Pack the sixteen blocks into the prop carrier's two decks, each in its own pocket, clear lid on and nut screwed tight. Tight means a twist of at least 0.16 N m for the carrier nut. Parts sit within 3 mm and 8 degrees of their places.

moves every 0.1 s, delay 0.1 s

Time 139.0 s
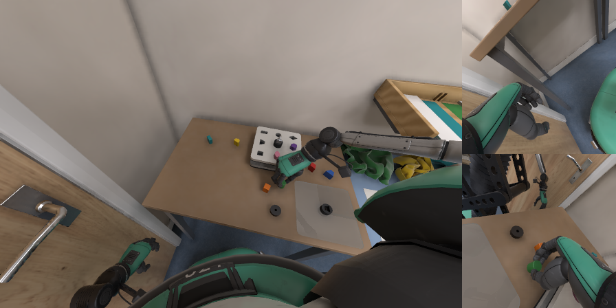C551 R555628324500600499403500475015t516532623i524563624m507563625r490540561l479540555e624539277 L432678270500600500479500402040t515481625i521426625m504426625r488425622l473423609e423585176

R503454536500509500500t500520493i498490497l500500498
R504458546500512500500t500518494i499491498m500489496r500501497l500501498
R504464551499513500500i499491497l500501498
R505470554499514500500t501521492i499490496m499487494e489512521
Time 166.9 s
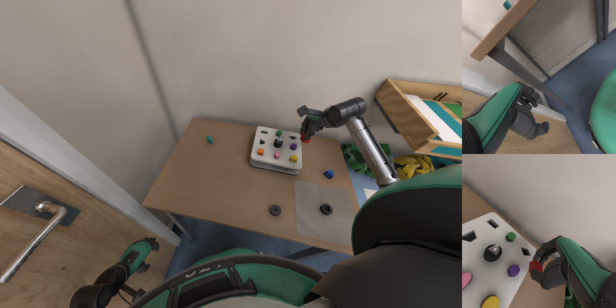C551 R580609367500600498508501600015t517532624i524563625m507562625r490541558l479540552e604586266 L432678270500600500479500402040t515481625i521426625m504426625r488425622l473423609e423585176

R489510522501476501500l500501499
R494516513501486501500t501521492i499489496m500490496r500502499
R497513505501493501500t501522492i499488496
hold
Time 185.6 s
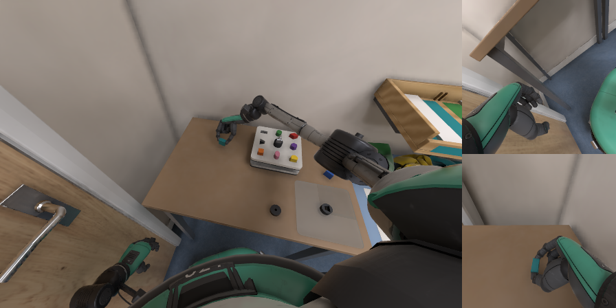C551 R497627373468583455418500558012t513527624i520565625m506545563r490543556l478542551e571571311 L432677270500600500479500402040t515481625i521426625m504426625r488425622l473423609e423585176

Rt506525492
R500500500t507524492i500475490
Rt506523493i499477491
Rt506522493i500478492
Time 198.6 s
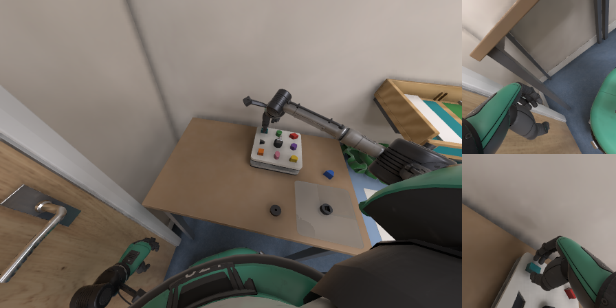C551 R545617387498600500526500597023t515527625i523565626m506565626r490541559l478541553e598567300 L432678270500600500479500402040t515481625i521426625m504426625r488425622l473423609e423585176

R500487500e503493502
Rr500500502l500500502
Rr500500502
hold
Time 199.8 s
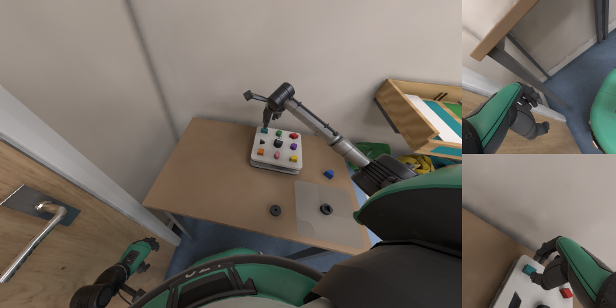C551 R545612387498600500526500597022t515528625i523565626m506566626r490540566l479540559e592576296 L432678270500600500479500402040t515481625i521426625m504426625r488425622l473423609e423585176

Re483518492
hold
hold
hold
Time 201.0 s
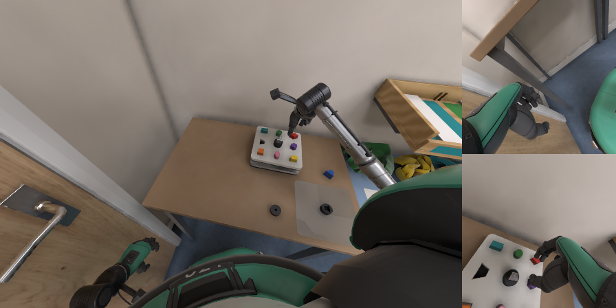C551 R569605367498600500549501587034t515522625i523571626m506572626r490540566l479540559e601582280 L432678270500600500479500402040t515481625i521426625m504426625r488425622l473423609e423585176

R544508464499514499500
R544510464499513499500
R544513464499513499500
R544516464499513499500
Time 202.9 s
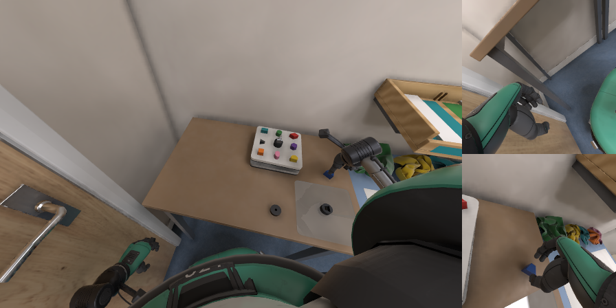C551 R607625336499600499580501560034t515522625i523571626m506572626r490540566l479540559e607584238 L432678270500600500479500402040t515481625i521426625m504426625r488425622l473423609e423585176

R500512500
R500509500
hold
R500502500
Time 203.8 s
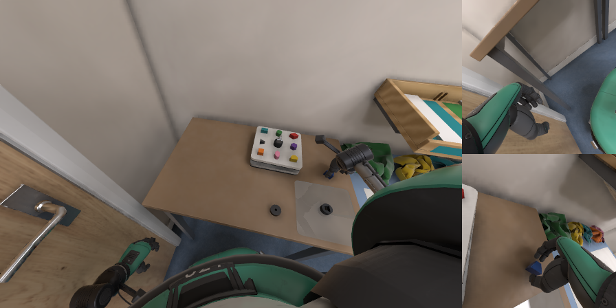C551 R607631336499600499580501560034t515522625i523571626m506572626r490540566l479540559e606585237 L432678270500600500479500402040t515481625i521426625m504426625r488425622l473423609e423585176

Rt500507500i500494500m500494500
R500500500500499500500t500505500i500494500m500495500
Rt501504499i500497499m500497499
Rt502519493i499489496m499489495r500501498l500500499
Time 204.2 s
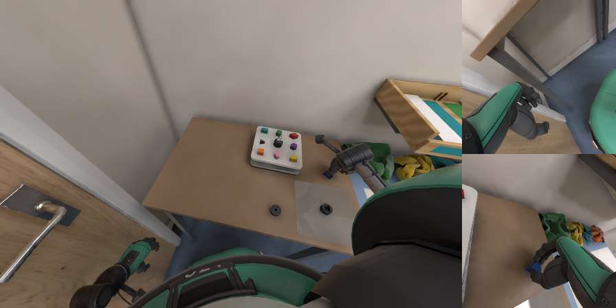C551 R607631336499600499580501560018t515530625i524563626m506563626r490540566l479540559e606586237 L432678270500600500479500402040t515481625i521426625m504426625r488425622l473423609e423585176

R500499500t504533485i497483493m499484491r500500497l500500497
R500496500m499485493
R498489502500501500500i498487495m500484492r500500497
R495482506500503500500t502527488m500485493r500500497l501501498
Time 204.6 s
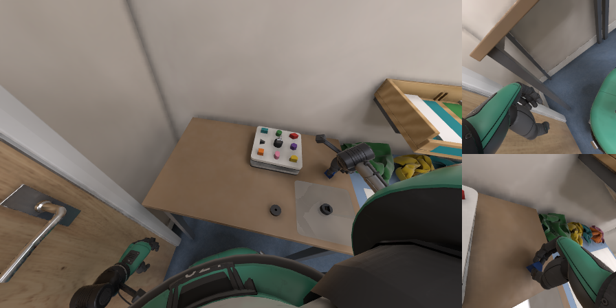C551 R607630336499600499580501560011t516534623i523559624m505561625r490540563l479540557e606585237 L432678270500600500479500402040t515481625i521426625m504426625r488425622l473423609e423585176

R487481518500507500500t501518493i499491497m500488495l501501498e500504530
R479486529499512500500t500516494i498493498m499490496r500500497l501501498e495507547
R476494533499514500500t499514495i498494498m499491496l500500498e488510551
R477502530500512500500r500501497l500500498e484510544
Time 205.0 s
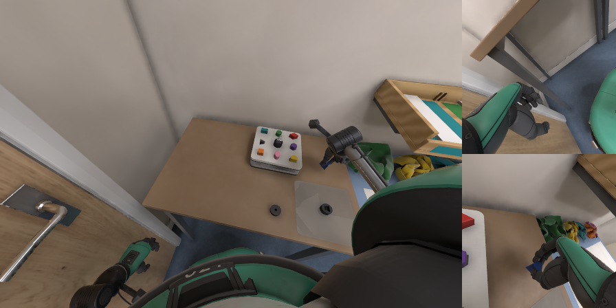C551 R601624345499600499587501549012t516533623i524559625m506562625r490540560l479541554e605588249 L432678270500600500479500402040t515481625i521426625m504426625r488425622l473423609e423585176

R484510519500508500500m500490496r500501497l500500498
R492513508t500515495l500501498
R498509502500501500500t500517494i499493497m500489495r500501498
R500504500t500518494i499492498r500501499
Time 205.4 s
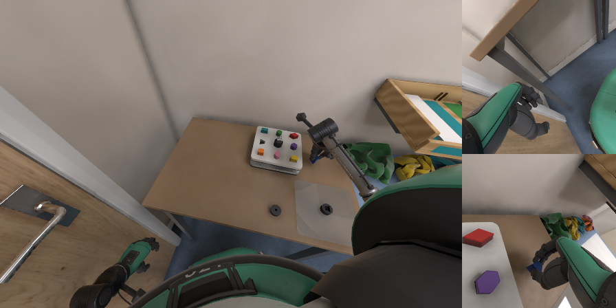C551 R595628352499600499592501540012t516533623i523559625m506562625r490541557l478541552e600591262 L432678270500600500479500402040t515481625i521426625m504426625r488425622l473423609e423585175

Rt500519493i499492497
Rt500520492i498492497m499488494r499502499
Rt500519493
Rt500518494i498494498m500488495
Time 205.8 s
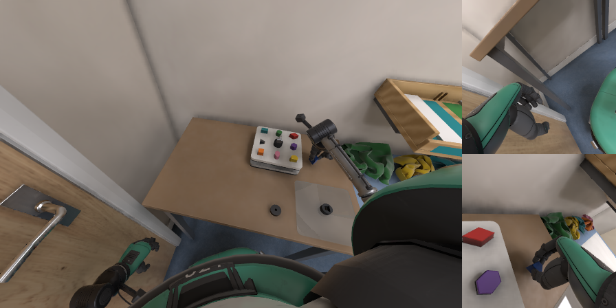C551 R595628352499600499592501540011t515533623i524558624m506562625r490543556l478542551e600591262 L432678270500600500479500402040t515481625i521426625m504426625r488425622l473423609e423585175

Rt500519493i499493498
hold
hold
R499504500501500498500t500517494i498494498m499489495
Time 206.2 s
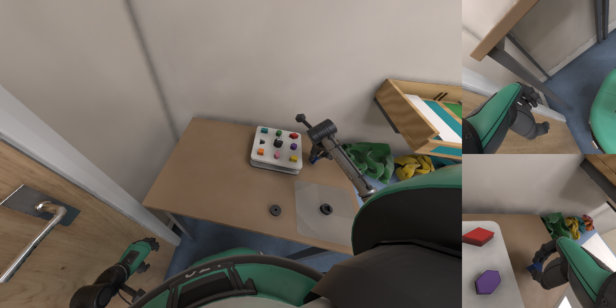C551 R595628352499600499592501540011t515533623i524558625m507562625r490543556l478542551e600591262 L432678270500600500479500402040t515481625i521426625m504426625r488425622l473423609e423585176

R498507499502500496500t500515495i498495498m499490496
R499507499502500496500t500514495i499496498
R500505500t500513496
R500503500500500500500
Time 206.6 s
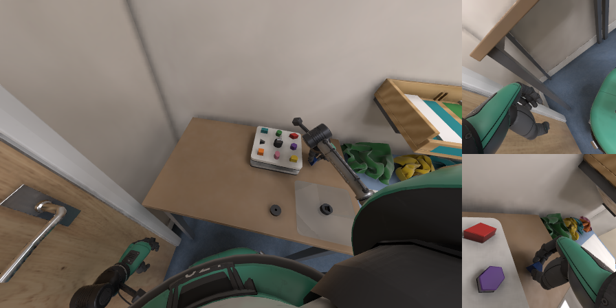C551 R595631352504600501592496540012t515533623i523559624m506562625r490543556l478542551e599591261 L432678270500600500479500402040t515481625i521426625m504426625r488425622l473423609e423585176

R500501500t500516494i499494498m500489495
Rt500519493i499493498m500488494
R500500500t501521493i498492498m499486494
Rt501522492i498491497
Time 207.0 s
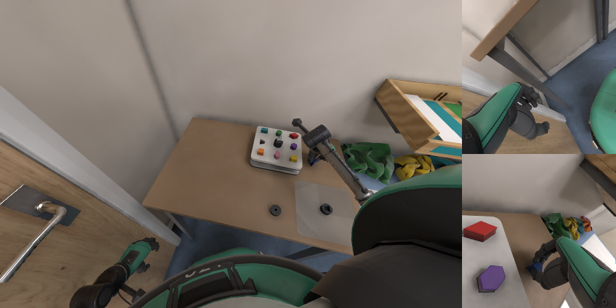C551 R595631352504600501592496540011t515533623i524558624m507562625r490543556l478542551e599591261 L432678270500600500479500402040t515481625i521426625m504426625r488425622l473423609e423585176

Ri498492497
Rt500515495i499494498m500490496
R500500500500501500500t500505499i500498500m501496499
Rt500499500i500501500m501500500
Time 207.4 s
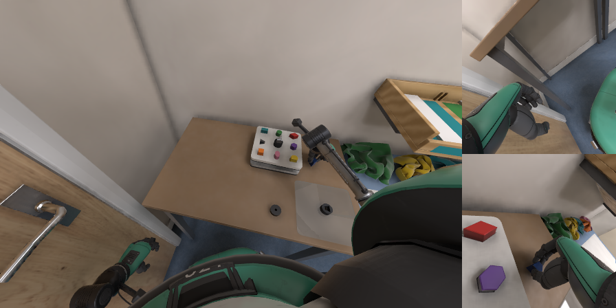C551 R595631352504600501592496540011t515533624i524558625m505562625r490543556l478542551e599592261 L432678270500600500479500402040t515481625i521426625m504426625r488425622l473423609e423585176

Rt500499500i500502500m500501500
R500500500500499500500t500498500i500502500m500502500
Rt500498500i500503500m500502500
R500497500499499500500t500494500i500507500m500506499r500499501l500499501
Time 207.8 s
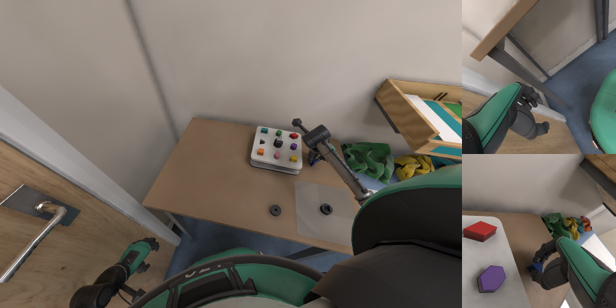C551 R595632352504600501592496540016t515531624i524560625m506564626r490543556l478542551e599592261 L432678270500600500479500402040t515481625i521426625m504426625r488425622l473423609e423585176

R500486499497497500500t500492500i500510500m500508499l500499504
R500476498493494501500r500498506l500499503
R500477494485486502500i500505500m500503500r500499504l501499505
R500484492478478504500r500499507l501499504
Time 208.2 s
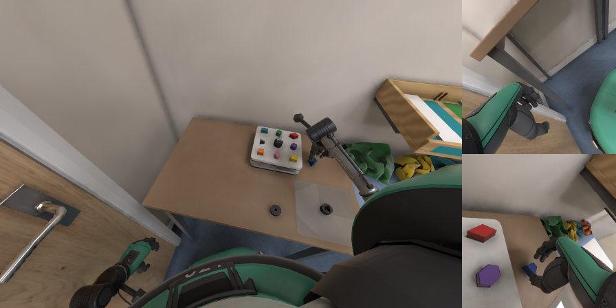C551 R595625351503600493589501546032t515523624i524570625m506572625r490541559l478540554e601590263 L432678270500600500479500402040t515481625i521426625m504426625r488425622l473423609e423585176

R500490491476474505500l500500503e516482512
R500493490477472506500r500499504l500500502
R500494490478471508500r500500502
R500493491479471509500
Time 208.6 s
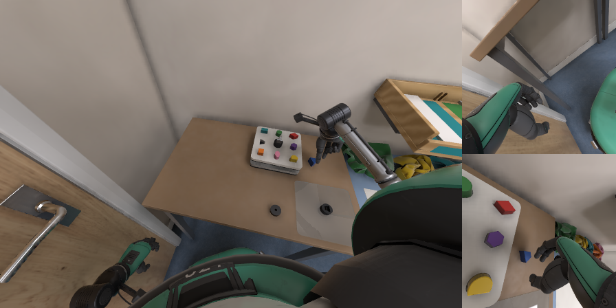C551 R594621345504592461563528573034t515522624i524571625m506572625r490540565l478540558e607583267 L432678270500600500479500402040t515481625i521426625m504426625r488425622l473423609e423585176

R501493492481470510500l501500501
R501494492483469511500e513481507
R501494493486469512500l501499501e515477506
R502494495488469513500e515476506
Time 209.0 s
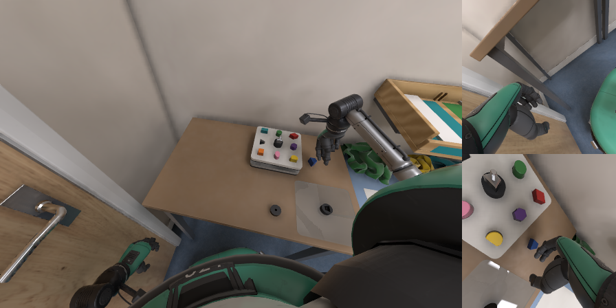C551 R595617341514580441520556580034t515522624i524571625m506572625r490541566l479540559e612576271 L432678270500600500479500402040t515481625i521426625m504426625r488425622l473423609e423585176

R502495496489469515500e512478505
R502495497491469516500e507486505
R502496499494469517500
R502498501497468518500
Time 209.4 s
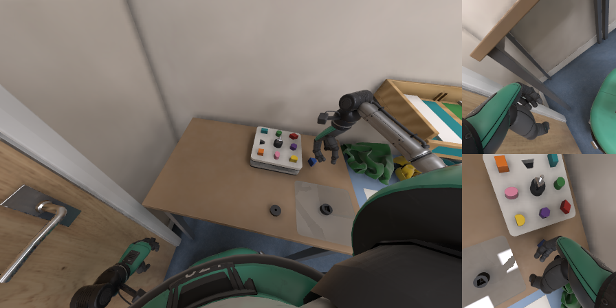C551 R596615339525575439470566568034t515522624i524571625m506572625r490541566l479539560e616568273 L432678270500600500479500402040t515481625i521426625m504426625r488425622l473423609e423585176

R502497503499468518500
R502498503501469518500
R502500504504470519500
R501502506506470520500
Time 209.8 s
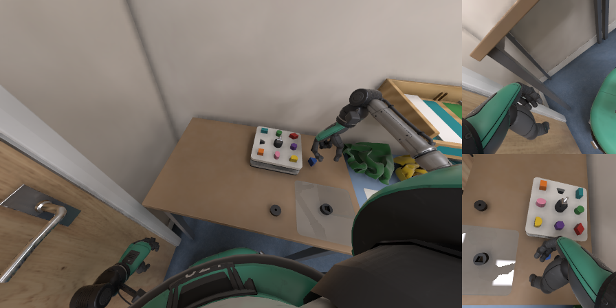C551 R597615341530583452426551543034t515522624i524571625m506572625r490541566l479539560e616567275 L432678270500600500479500402040t515481625i521426625m504426625r488425622l473423609e423585176

R501503508509470520500
R501503510511471520500
R500505510514473520500
R499508511515475519500
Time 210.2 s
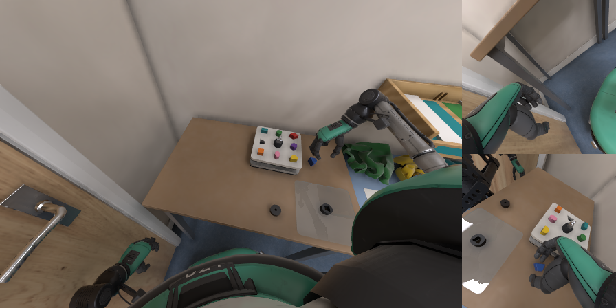C551 R597616346518596476403520510034t515522624i524571625m506572625r490541566l479539560e615569276 L432678270500600500479500402040t515481625i521426625m504426625r488425622l473423609e423585176

R500514509514480515500
R500518507511485511500
R500513504507492506500
R499505502503497502500
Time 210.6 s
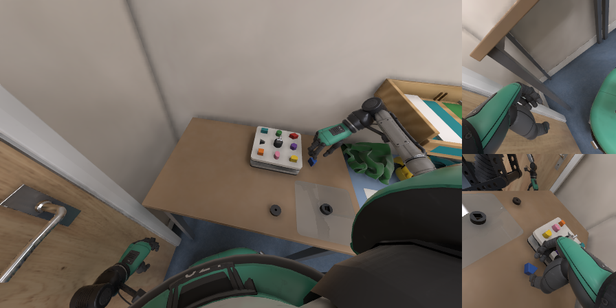C551 R596623350500600497401500485034t515522624i524571625m506572625r490541566l479539560e612572277 L432678270500600500479500402040t515481625i521426625m504426625r488425622l473423609e423585176

hold
hold
hold
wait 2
R499505500
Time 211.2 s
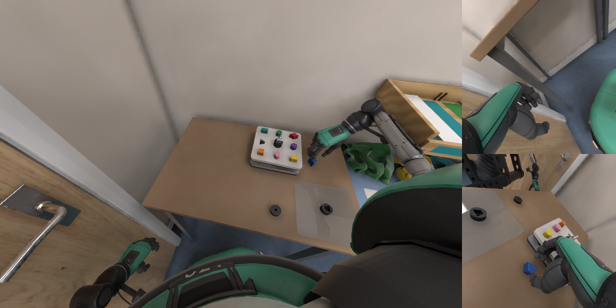C551 R596623350499600499401499484034t515522624i524571625m506572625r490541566l479539560e611573277 L432678270500600500479500402040t515481625i521426625m504426625r488425622l473423609e423585176

R498510500
R498514500
R499515500
R499512500
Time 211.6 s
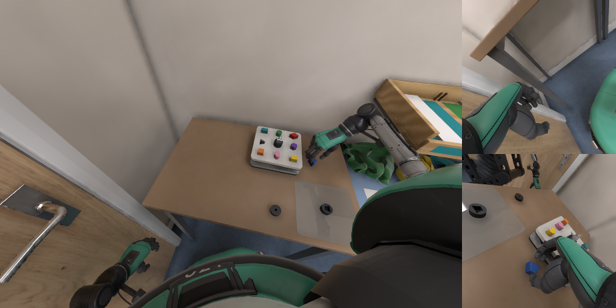C551 R595628350499600499401499484034t515522624i524571625m506572625r490541566l479539560e610574277 L432678270500600500479500402040t515481625i521426625m504426625r488425622l473423609e423585176

R500508500500500500500
R500504500
R500502500
hold
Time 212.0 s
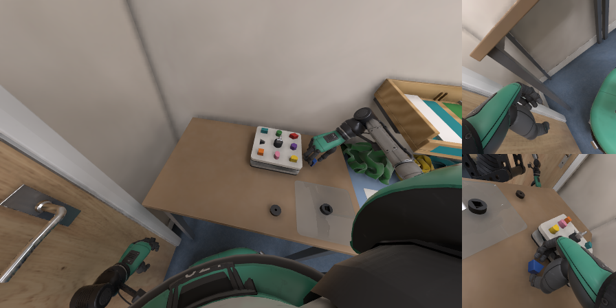C551 R595631350499600499401499484034t515522624i524571625m506572625r490541566l479539560e609575278 L432678270500600500479500402040t515481625i521426625m504426625r488425622l473423609e423585176

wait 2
R500499500500501500500t500505500i500496500m501495500
Rt500510500i500490500m501489500
Rt501505499i500499500m500498499
R500500500500499500500t502518495i499492498m499492497r500500498l500501498
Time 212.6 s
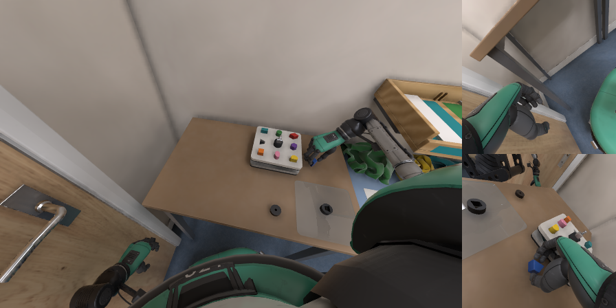C551 R595631350499600499401499485025t515526624i524567625m507567625r490541566l479539560e609575278 L432678270500600500479500402040t515481625i521426625m504426625r488425622l473423609e423585176

Rt500501500i500498500m500497500r500499500l500501500
Rt500494502i500500501m500500502
R500499500t501510497i499495498m500496498r500500499l501500500
R499495500t503530487i498487495m499489494r500500497l500500497
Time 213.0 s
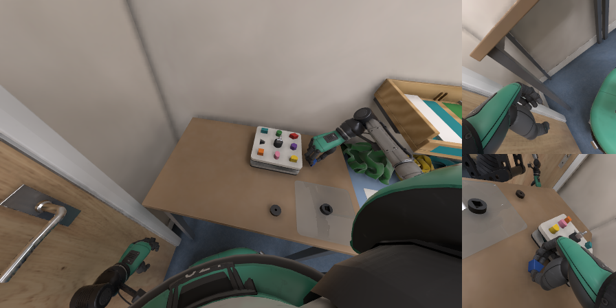C551 R595631350499600499401499484019t515530624i524564625m506564625r490540566l479540559e609575278 L432678270500600500479500402040t515481625i521426625m504426625r488425622l473423609e423585176

R496481501500501500500t505543478i497478491m499479489l501500497
R491466503500502500500t505538480r500500497
R479457508500505500500t505537481r500500497l501501498
R467454512500507500500t505538480l500500498
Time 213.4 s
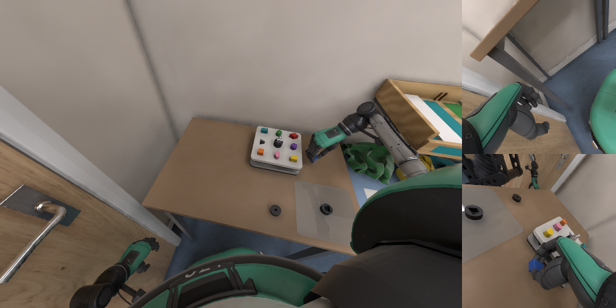C551 R593623351500600499401499485014t515534623i524562624m508563624r490540563l479540557e610574277 L432678270500600500479500402040t515481625i521426625m504426625r488425622l473423609e423585176

R458457515500509501500t505538480i496481492r500500497l500500498
R453463516500511501500t505535482i496483493m496482491r500501497l500500498
R449470517499512501500t505533484i497485494m496483492l500501498
R447475518500512500500t505530486i497485495m497484493r500501498l500501498
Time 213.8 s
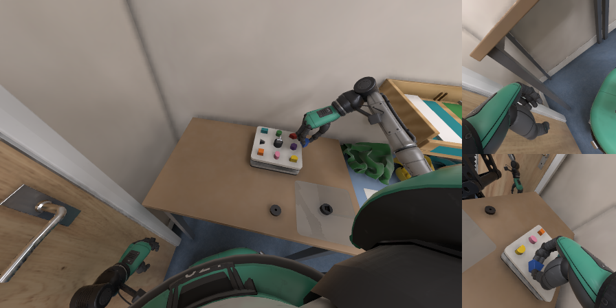C551 R576605357500600499400500498014t515533623i524562624m508562624r490540559l479540554e609573282 L432678270500600500479500402040t515481625i521426625m504426625r488425622l473423609e423585176

R444484519500512500500t505530487i498485495m500485494r500501498l500501498
R443494519500512501500t505529487m500486494
R449513517501511501500r500501499
R459531514501510500500t503527489i498486495m499487494r500502499
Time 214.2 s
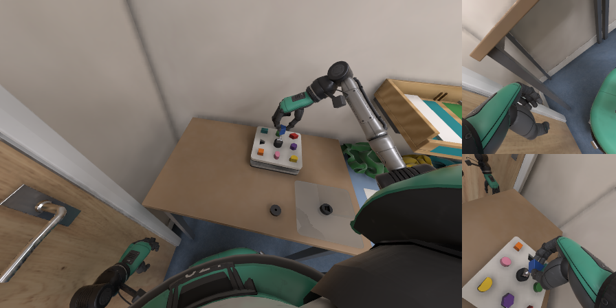C551 R553598365500600498401500516014t516533623i523563625m506562625r490541557l478541552e600575291 L432678270500600500479500402040t515481625i521426625m504426625r488425622l473423609e423585176

R476537508501506500500t503526489
R491533503t503525490m500488495
R499522500i498487495r499501500
R500509499
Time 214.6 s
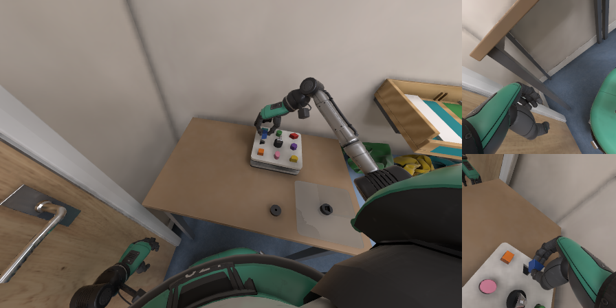C551 R541611369500600498403500525014t516533623i523563625m506562625r490543556l478541551e593581291 L432678270500600500479500402040t515481625i521426625m504426625r488425622l473423609e423585175

hold
Rt503527488i498486495m499487494
Rt503529488i498485495m499486494
Rt504529487
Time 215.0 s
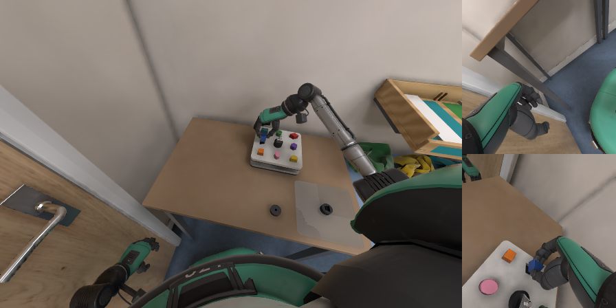C551 R541613369500600499403500525014t516533623i523562625m507562624r490543556l478541551e593581291 L432678270500600500479500402040t515481625i521426625m504426625r488425622l473423609e423585176

Rt504530486i498484494m499485493
Rt504530487m499486493
Rt503529487i498485494
Rt503528488
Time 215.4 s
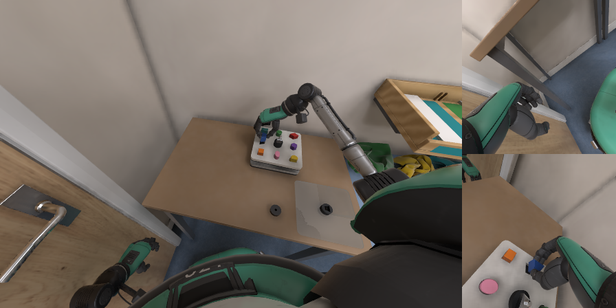C551 R541613369500600499403500525014t516533623i523562625m507562624r490543556l478541551e593581291 L432678270500600500479500402040t515481625i521426625m504426625r488425622l473423609e423585176

R500501500i498486495m498487494
R500503500500500501500
R500505500500499502500
R500506500500498502500
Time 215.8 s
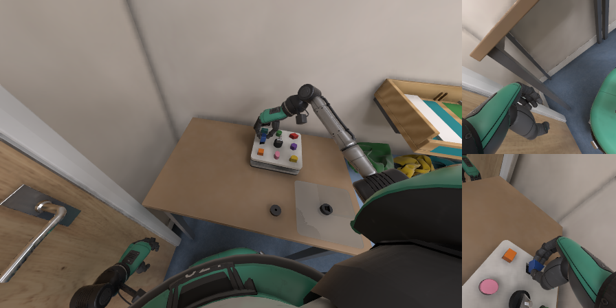C551 R541614369499600499403499525014t516533623i523562625m505562624r490543556l478541551e593582290 L432678270500600500479500402040t515481625i521426625m504426625r488425622l473423609e423585176

R500506500
R500506500
R500507500
R500508500
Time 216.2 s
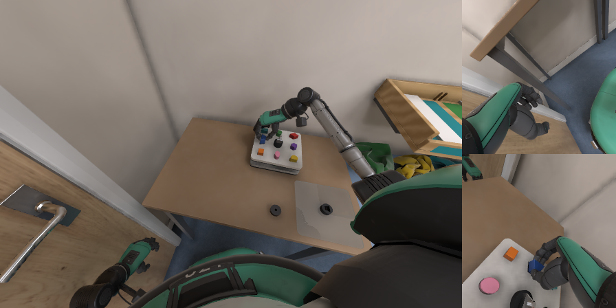C551 R541617369497600499403498523014t516533623i523562625m505562624r490543556l478541551e593582290 L432678270500600500479500402040t515481625i521426625m504426625r488425622l473423609e423585176

R500507500
R500505500
hold
hold
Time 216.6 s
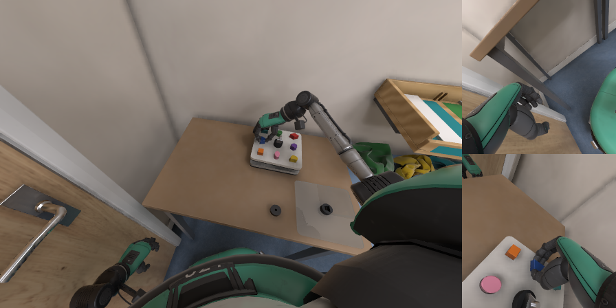C551 R541620369497600499403498524014t515533623i523562625m505562624r490543556l478541551e592583290 L432678270500600500479500402040t515481625i521426625m504426625r488425622l473423609e423585176

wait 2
R500500500500501500500t502522492i499489496m500490496
Rt500508498i500496499m500497499
Rt500499500i500501500m500501500
Rt500499500m500501500
